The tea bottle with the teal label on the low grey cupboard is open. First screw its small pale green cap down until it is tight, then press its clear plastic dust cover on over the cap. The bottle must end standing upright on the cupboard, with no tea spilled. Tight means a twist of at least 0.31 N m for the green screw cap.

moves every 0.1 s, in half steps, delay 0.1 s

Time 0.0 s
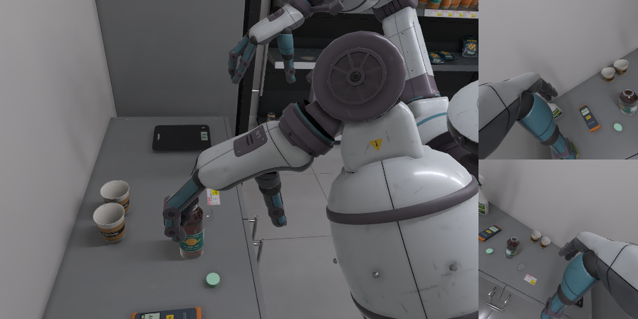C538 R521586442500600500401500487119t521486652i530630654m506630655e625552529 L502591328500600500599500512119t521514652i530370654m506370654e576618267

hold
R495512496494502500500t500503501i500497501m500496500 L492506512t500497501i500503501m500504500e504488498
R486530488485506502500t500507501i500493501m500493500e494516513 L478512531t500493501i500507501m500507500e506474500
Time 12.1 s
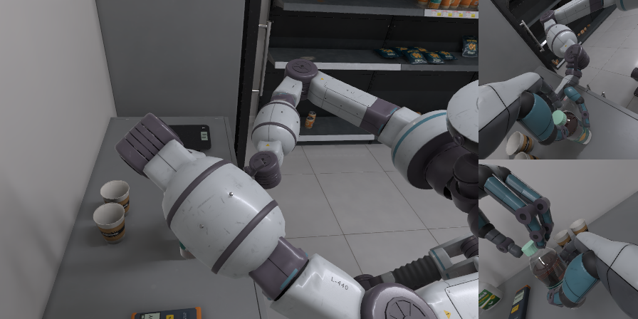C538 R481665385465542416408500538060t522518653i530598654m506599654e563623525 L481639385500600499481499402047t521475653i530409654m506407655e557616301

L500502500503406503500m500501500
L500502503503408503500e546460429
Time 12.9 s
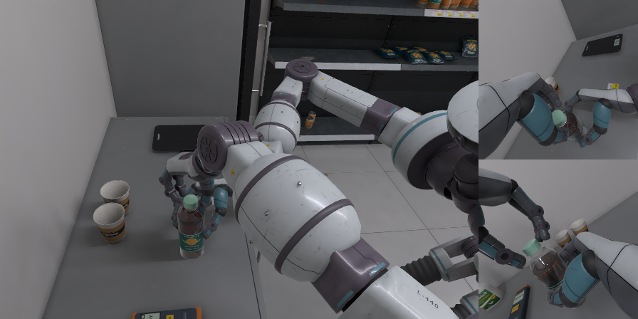C538 R481664385465542416408500538060t522518653i530598654m506599654e563623525 L480640386500600500582500443048t521477653i530408654m506407655e571600280

hold
L500500500
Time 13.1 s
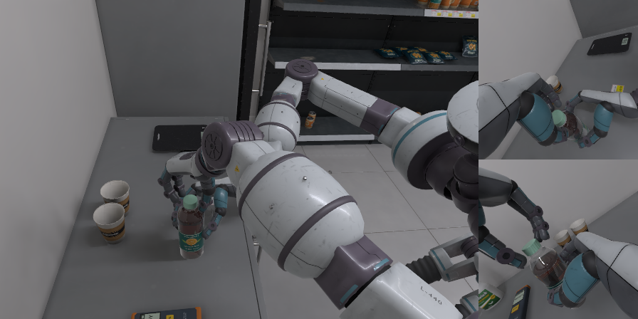C538 R481664385465542416408500538060t522518653i530598655m506599654e563623525 L480640386500600500584500446048t521477653i530408654m506407655e571598280

Rt502516498i499490499m501494499 Lt500498500m500501500
Rt503526496i499484498m501491499 L500498503t500495500i499504500m500505500
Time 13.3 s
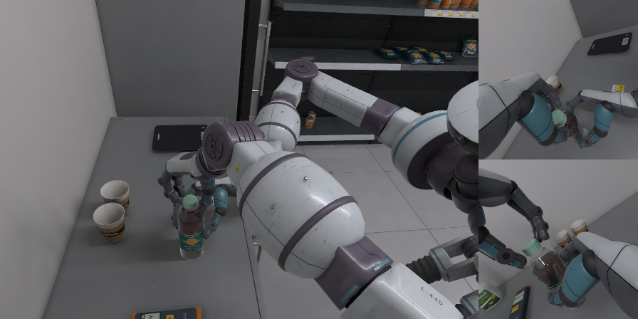C538 R481664385465542416408500538060t522518653i529598655m506599654e563623525 L480640386500600500584501446048t521477653i530408654m506407655e572598280

Rt503531494i500480497m501489498 L500496503t500495500m500505500
Rt503532494m500488498 L499496502t500495500i500504500m500505500
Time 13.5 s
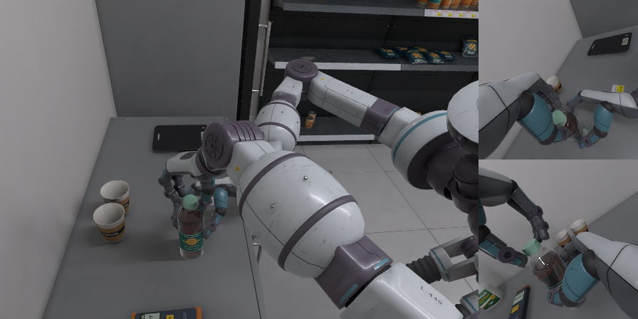C538 R481664385465542416408500538059t522519653i529598655m506598654e563623525 L480640386500600500584501446043t521474653i530410654m506410655e572598280

Ri500479496 Lt500496500i500504500m500505500
L500500500t500496500i500504500m500505500
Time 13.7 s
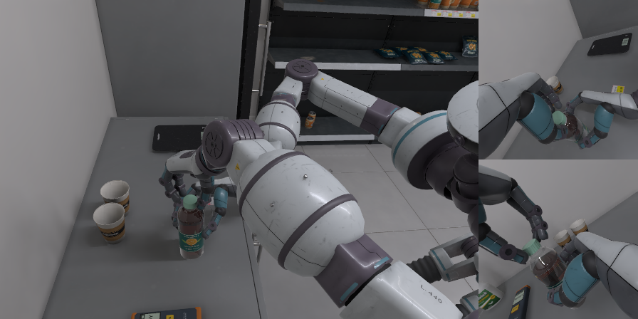C538 R481664385465542416408500539059t522519653i530598655m506598654e563623525 L480639387499600500584501446038t522471653i530412654m506413655e571598281

Rt503532493 Lt500501500i500504500m500505500e500494503
Lt500501500i500504500m500505500
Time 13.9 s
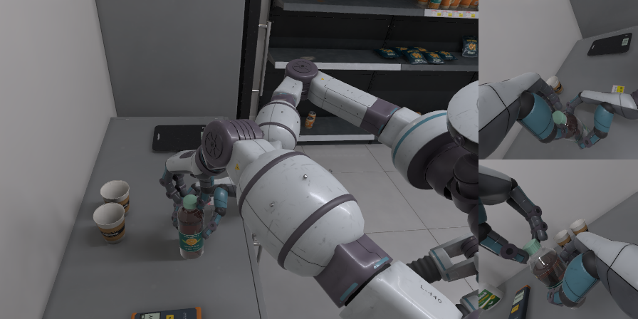C538 R481664385465542416408500538059t522519653i530597655m506598654e563623525 L480639387500600500584501446033t522470654i530415654m506417655e571598281

Li500504500m500505500
Li500504500m500505500
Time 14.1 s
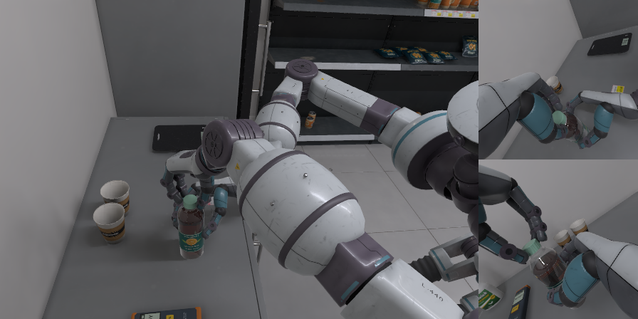C538 R481664385465542416408500538059t522519653i530597655m506598654e563623525 L480639387500600500584500446032t521471653i530418654m506420655e572597281

Li500505500m500505500
Li500505500m500501500
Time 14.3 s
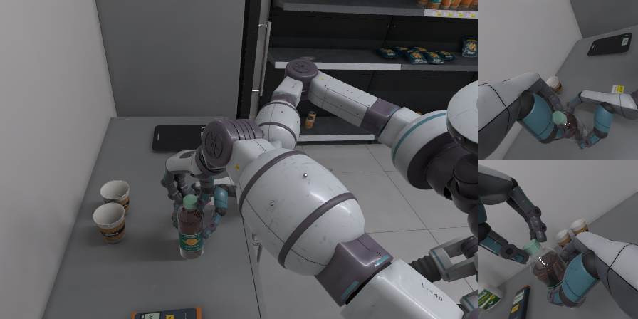C538 R481664385465542416408500538059t522519653i530597655m506598654e563623525 L480639387500600500584500446029t521471653i530420654m506422655e572597281

L500500500498502499500i500505500
L500500500498514499500t500495499i500501499m500502499
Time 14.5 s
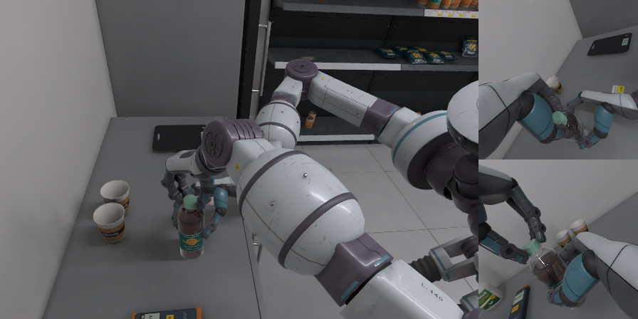C538 R481664385465542416408500538059t522519653i530597655m506598654e563623525 L480639387500600500584500446028t521471654i530423655m506423655e572597281

L501500498500532500500t501483496i500508497m500507497
R500500500 L503502497501552498500t502476494i500513496m500509497
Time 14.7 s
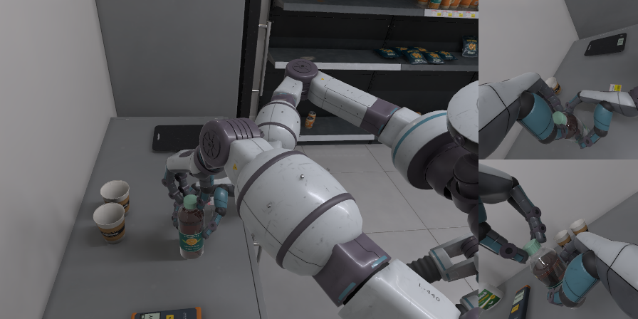C538 R481664385465542416408500538059t522519653i530597655m506598654e563623525 L480639387500600499580500440027t522470653i530423654m506423655e571598281

L503500497501570498500t501477494i500514496m500509497e480554504
L501500498501578498500t501475493i499516494m501510496
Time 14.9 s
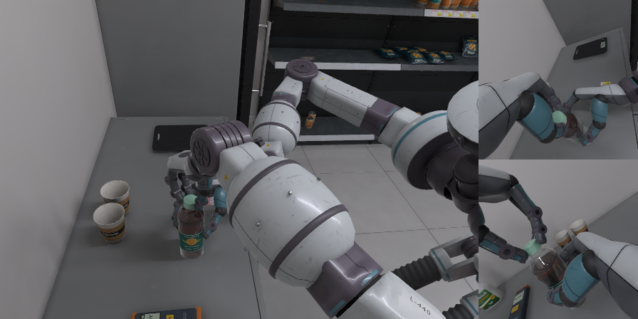C538 R481664385465542416408500539059t522519653i530597655m506598654e563623525 L480639386500600500566500425024t522468653i530423654m505424655e570603281

L501500498500580500500t501473491i499518493m501511495
L501500498498580499500t501471491i499518493e461538551
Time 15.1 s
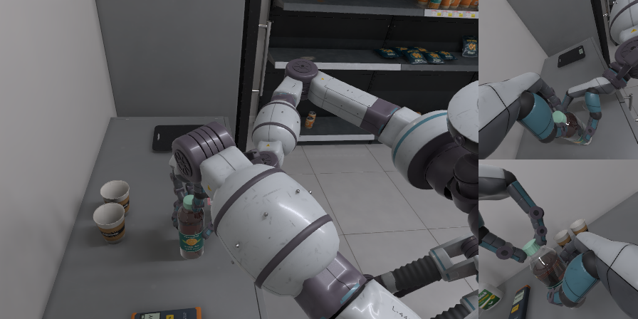C538 R481664385465542416408500539059t522519653i530597655m506598654e563623525 L481639386499600500542500409023t522468653i530424654m506424655e567608282

L501500498500580497500
L500500500500570497500
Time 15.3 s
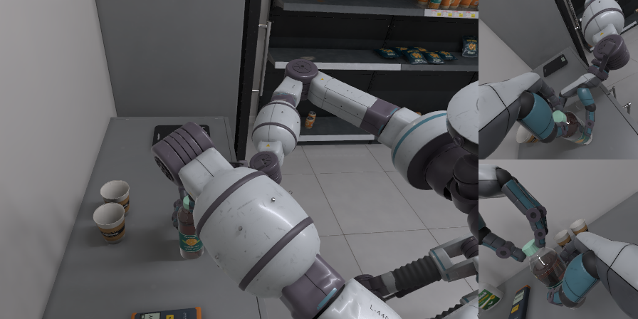C538 R481665385465542417408500539059t523518653i530597655m506598654e563623525 L481639386499600500515500401022t525467653i530424654m505425654e564613286

L500500500498556499500
L503500500498534499500t494472491i500520493e481498540
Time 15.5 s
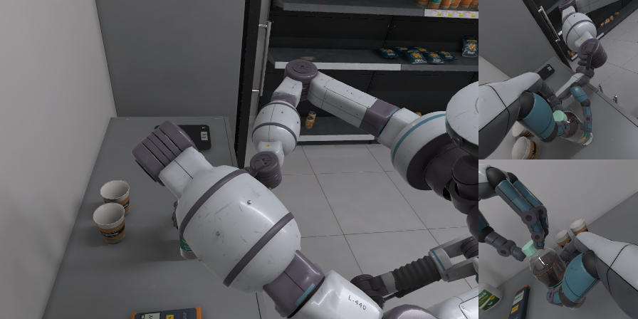C538 R481665385465542417408500539059t523518653i530597654m506597654e563623525 L480639386499600501492501400022t528466653i530423654m505426654e560616293

hold
Lt491473491
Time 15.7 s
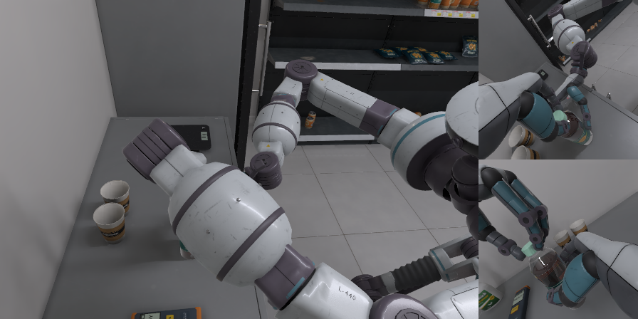C538 R481665385464542417408500539059t523518653i530596654m506597654e563623525 L481639386500600501482501402021t529466653i530423654m505426654e558617297

hold
L500500500498504499500
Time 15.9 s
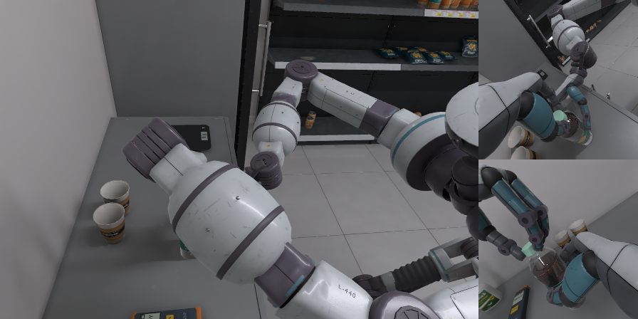C538 R481665385464542417408500539059t523518653i530596654m506597654e563623525 L481639386500600501482500402021t529466653i531423654m505426654e558616297

L501500498498524499500t489473491
Rt501533493i500481497 L501500498500546500500
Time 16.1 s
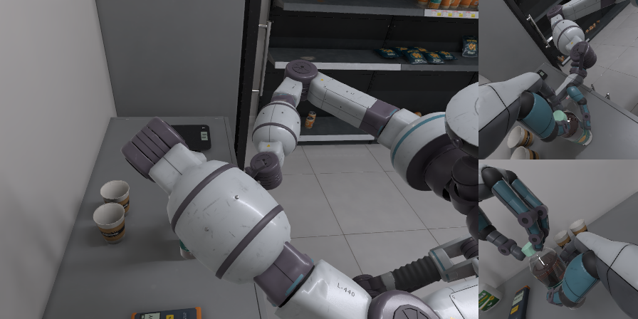C538 R481665385464542417408500540059t523518653i530596654m506597654e563623525 L481639386500600500481500402021t529466653i531423654m505426654e558616298

L500500500500542500500
Lt488473491
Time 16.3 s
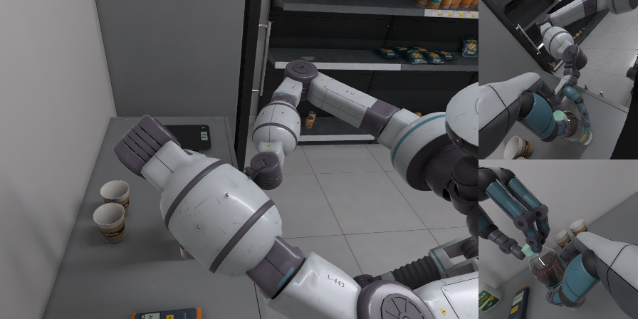C538 R481665385464542417408500540059t523518653i530596654m506597654e563623525 L481639386500600501464501407021t529466653i531423654m505426654e556617302

hold
L501500498500504500500t486473490
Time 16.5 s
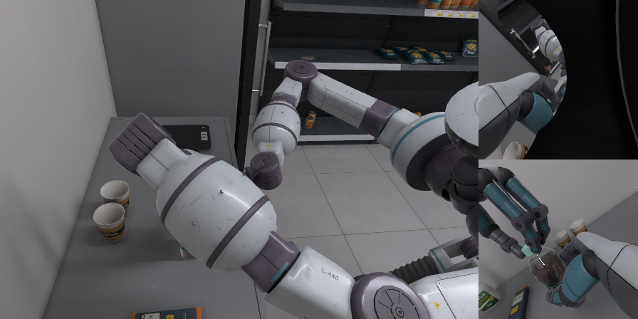C538 R481665385464542417408500540059t523518654i530596654m506597654e562623525 L481639386500600500461500408021t529466653i531423654m505426654e555617305

hold
hold
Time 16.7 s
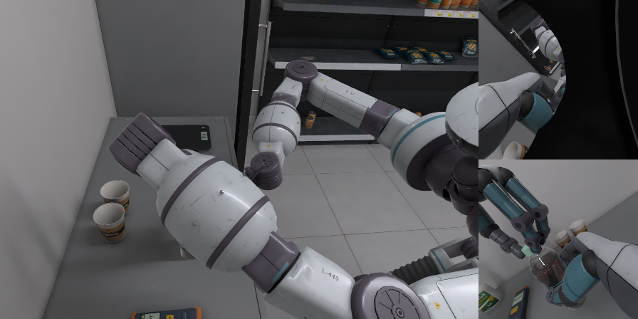C538 R481665385464542417408500540059t523518654i530596654m506597654e562623525 L481639386500600501461501408021t529466653i531423654m505426654e555617305

Rt499529495i500484498m501491499 L501500498500496500500t489477493i499517494m501508497
Rt500512499i500493500m500496500 L501500498500488500500t494490498i499507498m501503499
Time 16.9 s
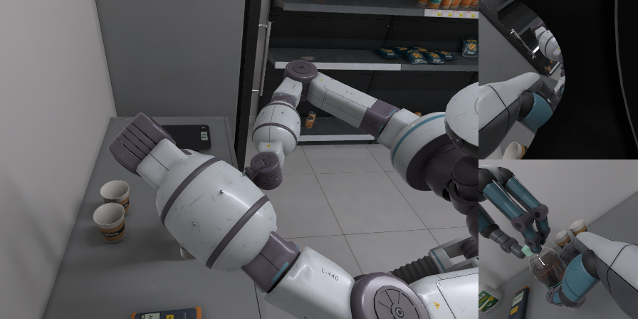C538 R481665385464542417408500540059t523518654i530596654m506597654e563623525 L481639386500600501461501408021t529466653i531423654m505426654e555617305

Rt501500500i500501500m499500500 L501500498500484500500t500501500i500499500m500500499e507490480
Rt501500500m500501500 L500500500500486500500m500499500
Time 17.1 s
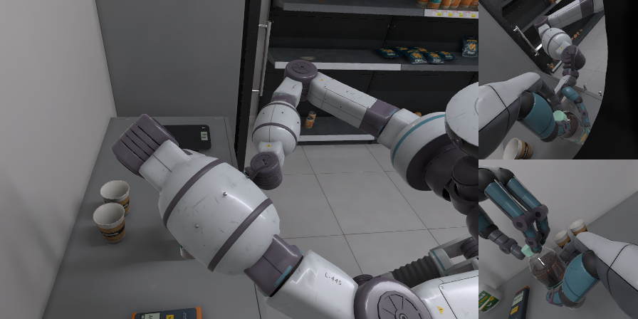C538 R481664385464542417408500540060t523516654i530597655m506597654e563623525 L481639386500600500467500406022t529467653i530423655m505425654e555617303

Rt501500500i500501500 L502500501500492500500
Rm500501500 Lt499500500i500499500m500499500
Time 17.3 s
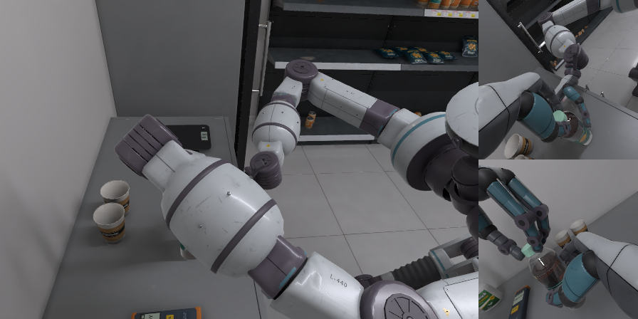C538 R481664385465542417408500539063t523515654i530598655m505598654e563623525 L481639386500600500472500404025t530468653i531422655m505424654e556616301

Rt500499500i500502500m500502500 L500500500500500500500t499501500i500498500m500498500
R502498504t499494500i500506500m500507500 L500496500500498500500t498505500i500493500m500492500
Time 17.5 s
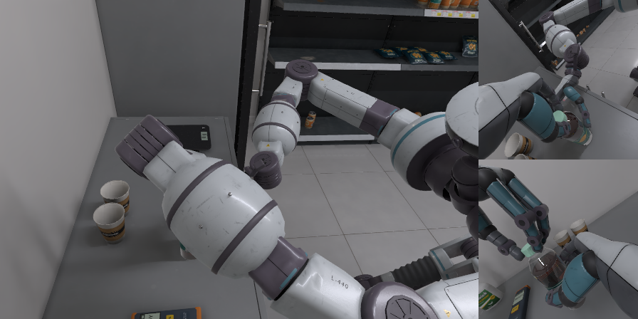C538 R481664385465542416408500539064t523515654i530599655m506599654e563623525 L481639386500600500472500404026t529469653i531421655m505423654e556616301

R508490521t499491499i500509500m500510500 L500480500500488500500t494510500i500490500m501486500
R518478543t499491499i500510500m500511500 L500462503500474500500t493512500i499488500m501486500
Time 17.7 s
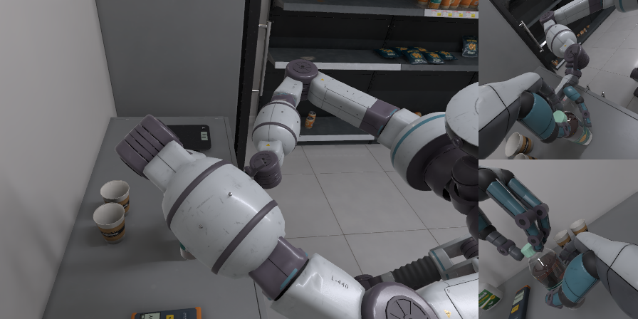C538 R482664385465542416408500539071t523512654i530602655m506603654e563623526 L481639386500600500473500404033t528471653i531417655m505419654e556616301

R529464570t499492500i500510500m500510501 L504452514500460500500t495511500i499488500m501487500
R536456590t499493500i500509500m500509500 L509452532499448502500t498510500i499489500m500489500
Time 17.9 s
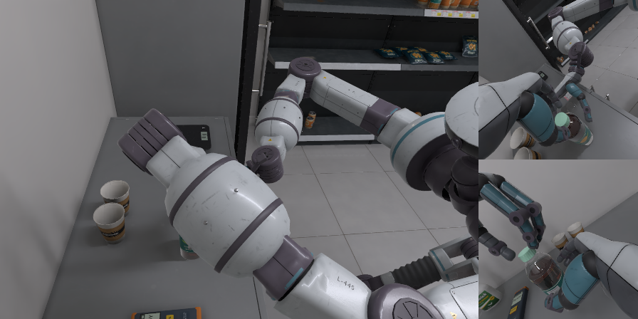C538 R484662391465542416408500539084t522506653i530609655m505610654e567623529 L481635386501600500485500401050t523479653i530409655m506409654e557614299

R527462612i500505500m500505500 L514470554500438503500t499510500i500489500m500489500e522462469
R514474621m500501500 L515488574502434501500t499510500i500489500m500489500e523454477
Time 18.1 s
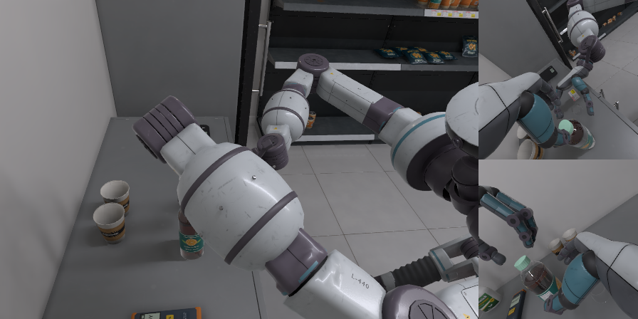C538 R487657401465542416408500539094t521501653i530615655m505616655e575621537 L482630390501600499505499400063t522485653i530402655m506402654e559611297

R505482619 L516500583502434501500i500492500m500492500e519452490
R502486610 L516502583502434501500e520440501
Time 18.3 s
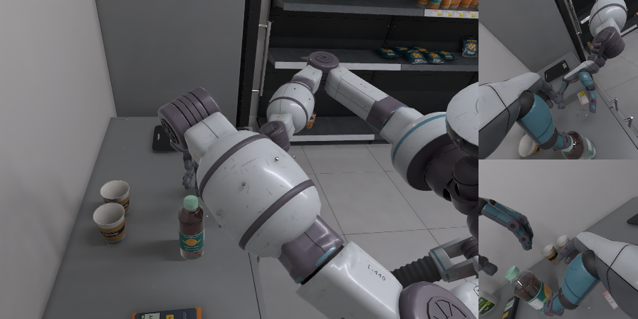C538 R488654414465542416408500539096t521500653i530616655m505616655e586621546 L483629398501600499528499404076t522492653i530395655m506395654e561606294

R502486598 L515512577503432503500t500500499i500498500
R504488583 L515526568502434504500t500499500
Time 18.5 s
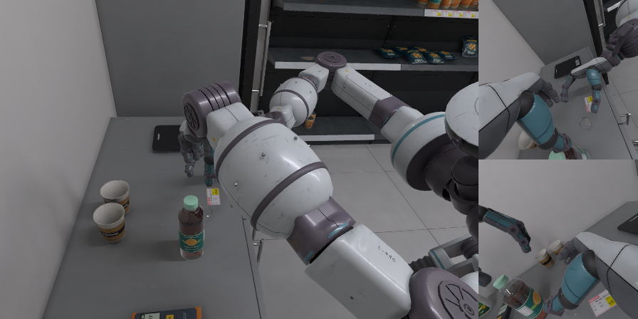C538 R488653425465542416408500539095t521500653i530616655m505616655e596623552 L485630406501600499551499414081t521493653i530393655m506392654e563600295

R503490566 L510566543500440503500e512458513
R499494552 L503604518502448501500e505482507
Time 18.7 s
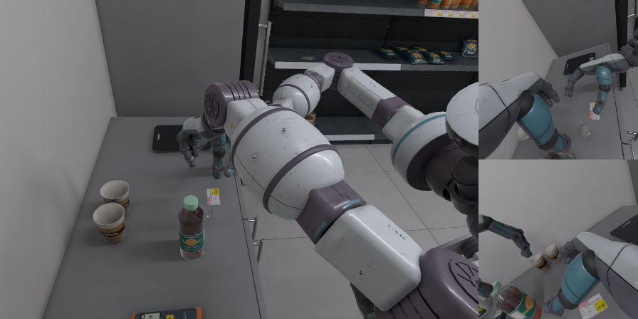C538 R489652433465542416408500538095t521500653i530616655m505616655e604624556 L486633413501600499569499428080t521493653i530392655m506392654e565593297

R498496530 L497620500502454501500e502496501
R498500509 L497614497502458501500e496502507
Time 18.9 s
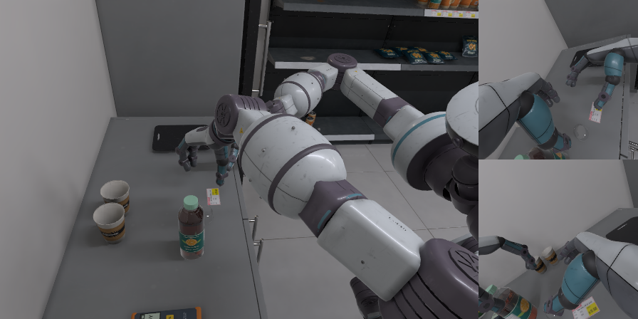C538 R489651438465542416408500538095t521500653i530616655m505616655e608626558 L486645414501600500581499442080t521492653i530392655m506392654e565591299

L501596498500468503500e492506512
L502584501499476502500e491512511
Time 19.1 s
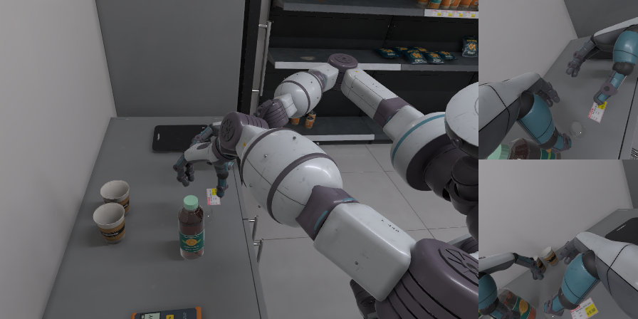C538 R489651438465542416408500538095t521500653i530616655m505616655e610626559 L486656414501600500589499454080t521492653i530392655m506392654e565591299

L502570501499486502500e489516509
L500556500e490518505
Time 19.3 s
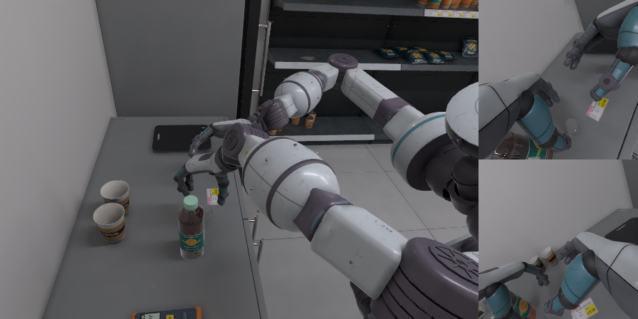C538 R489651438465542416408500538095t521500653i530616655m505616655e609626559 L486664414500600500592500461080t521492653i530392655m506392654e564592301

L500532497
hold
